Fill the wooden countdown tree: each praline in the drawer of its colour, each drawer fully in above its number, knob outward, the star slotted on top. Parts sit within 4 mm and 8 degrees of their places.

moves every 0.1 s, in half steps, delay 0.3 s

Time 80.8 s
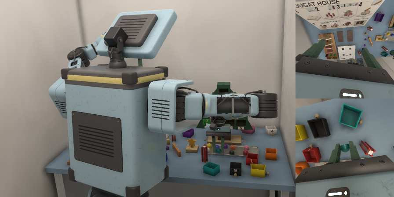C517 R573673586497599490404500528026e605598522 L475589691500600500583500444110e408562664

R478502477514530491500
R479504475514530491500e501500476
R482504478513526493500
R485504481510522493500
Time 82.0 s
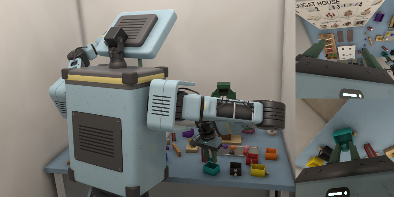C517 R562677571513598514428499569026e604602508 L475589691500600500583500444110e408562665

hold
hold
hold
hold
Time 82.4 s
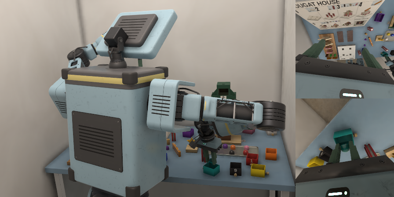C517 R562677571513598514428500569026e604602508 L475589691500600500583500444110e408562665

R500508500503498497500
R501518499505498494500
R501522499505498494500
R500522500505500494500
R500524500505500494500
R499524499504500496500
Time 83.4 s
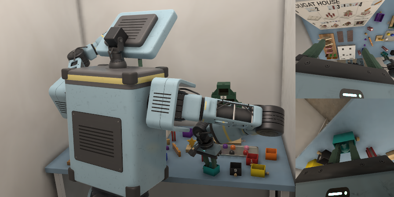C517 R562684571519596520427500568026e603607508 L475589691500600500583500444110e408562665

hold
hold
R500500500500500500504
hold
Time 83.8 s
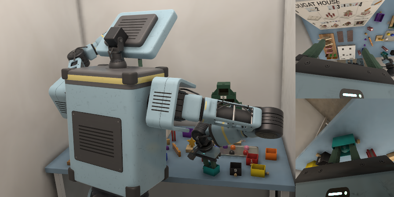C517 R562686571521596521427501568026e603608509 L475589691500600500583500444110e408562665

hold
hold
hold
hold
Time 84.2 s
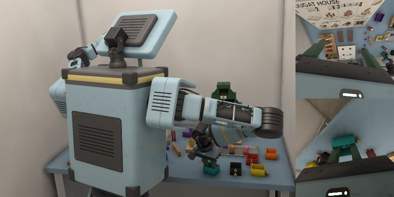C517 R562686571521596521427501568030e603608509 L475589691500600500583500444110e408562665

R501488499496500504500
R499476499492500509500
R499472501490500510500
R500474503489500509500e504476507
R501474501489500509500
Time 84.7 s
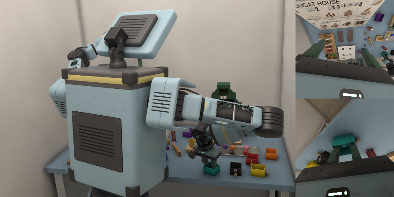C517 R562683571518597519427500568030e603606508 L475589691500600500583500444110e408562665

R500474500490500510500
R499482499492496509500
R499486501493490507500
R497492503492482506500
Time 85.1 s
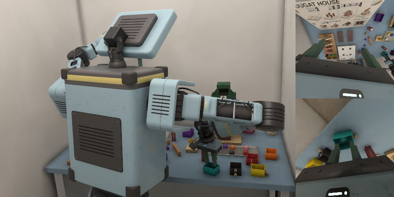C517 R562678571511599511427500568030e604602509 L475589691500600500583500444110e408561664

R496498504493478504532
R496500504493474504500
R497502503492470506500
R496500504490466505500
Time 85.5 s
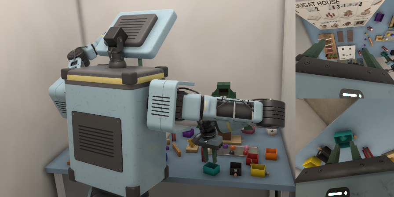C517 R562676572505600507419500559032e604600510 L475589691500600500583500444110e408561664

R494500503489466506500
R496500504489466503500e502492527
R497502506489466503500
R497502506489466503500
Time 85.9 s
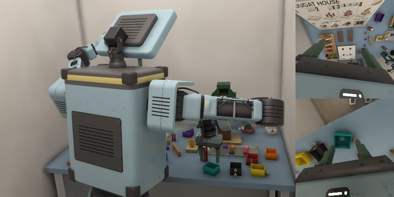C517 R561676573500600500408500538062e605600513 L475589691500600500583500444110e408561664

R496500504489466503500
R494498503489466500500
R494500503489466500500
R496500502487466499500
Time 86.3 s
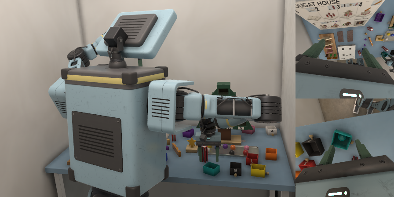C517 R560676574499600492401500513062e605599519 L475589691500600500583500444110e408561664

R494500503487466499500
R496502504489466498500e495494540
R497502503489466498500
R497500503489466498500
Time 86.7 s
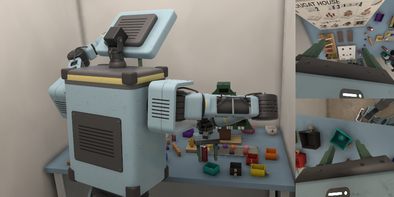C517 R559676575502599483401500488062e604599527 L475589691500600500583500444110e408561664

R497500503490466496500
R496500504490466496500
R496500504489466495500
R497500506490466493500
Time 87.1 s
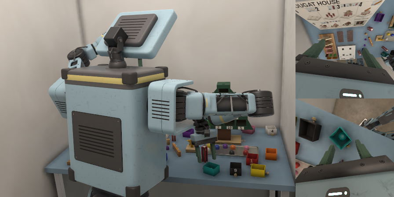C517 R558676575510597476407500463062e602598535 L475589691500600500583500444110e408562664

R497502506491468495500
R496500504493470493500
R496500502494474495500
R497506500496480496500
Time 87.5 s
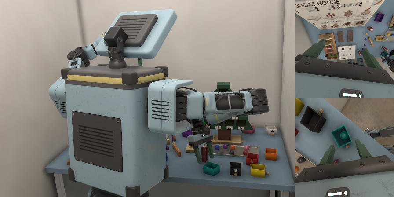C517 R558676576520594473420500441062e600598543 L475589691500600500583500444110e408562664

R499516499497486497500
R501528496497492497500
R503536494
R504534493e497512500
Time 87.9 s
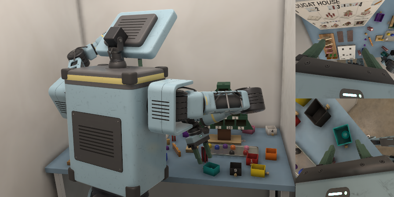C517 R557678577527592473430500429062e598599547 L475589691500600500583500444110e408562664

R505526494
hold
R501504499
hold
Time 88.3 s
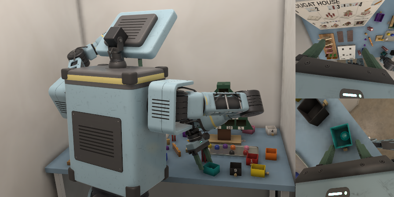C517 R558685575529592473431500428062e598602548 L475589691500600500583500444110e408561664

hold
R500500500500500500495
hold
R500500500500500500495
R500500500500500500495
hold
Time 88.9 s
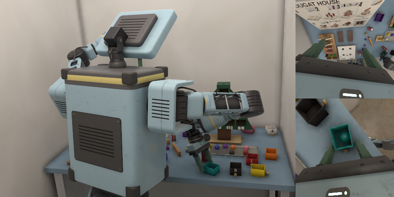C517 R558685575528592473431500428057e598602547 L475589691500600500583500444110e408561664

R500500500500500500495
hold
R500500500500500500495
hold
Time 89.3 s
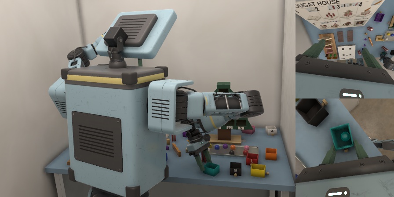C517 R558685575528592473431500428050e598602547 L475589691500600500583500444110e408561664

R500500500500500500495
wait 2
R500484500
R500466500
R500454500
R500450500
R501440501
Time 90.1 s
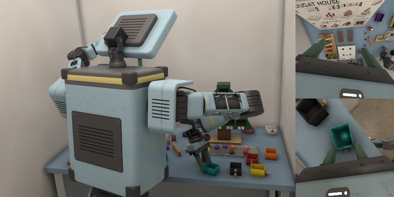C517 R558683575528592473431500428049e598600547 L475589691500600500583500444110e408561664

R504436504500496500500
R510450512500486500500
R516472521499474499500
R521488528499468499500
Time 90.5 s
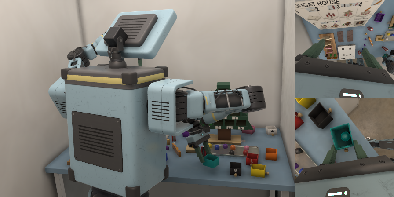C517 R558671575528592473431500428049e600594545 L475589691500600500583500444110e408561664

R522496529500464500500
R522498529500464500500e501482501
R522498529500464500500
R524496530500464500500
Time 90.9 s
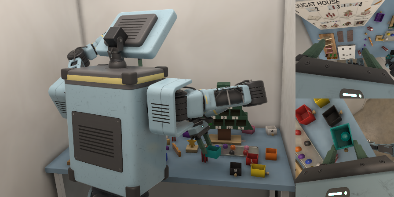C517 R562665580533592479446500416049e600590545 L475589691500600500583500444110e408562664

R523498528500466500500
R523496528501464499500
R522498526501464499500
R521496528500464500500
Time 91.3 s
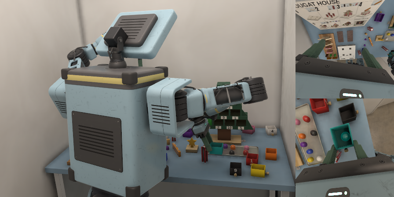C517 R567665586538592489471500404049e600587545 L475589691500600500583500444110e408562664

R521494531500464500500
R521494531500466500500
R521496528500466500500
R521496528500464500500
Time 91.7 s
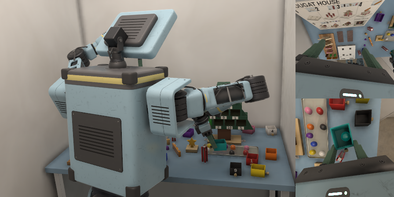C517 R572664592540592499498500400049e601585542 L475589691500600500583500444110e408562664

R522494529501464499500
R521494528501464499500
R522494526500464500500e504486481
R523494528500464500500
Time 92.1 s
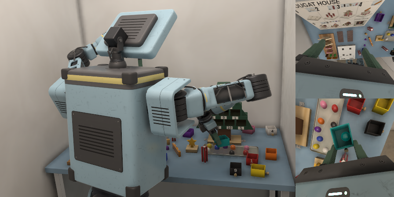C517 R576663599538592510525500403049e602583539 L475589691500600500583500444110e408562664

R522494529501466501500
R522496529500464500500
R522494529500464500500
R522494529500464500500
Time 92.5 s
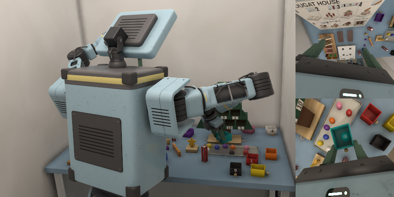C517 R581662605535592520549500413049e603581535 L475589691500600500583500444110e408561664

R522494529500464500500
R522492529501464499500
R523492528503466500500
R522494526501466501500e501490493
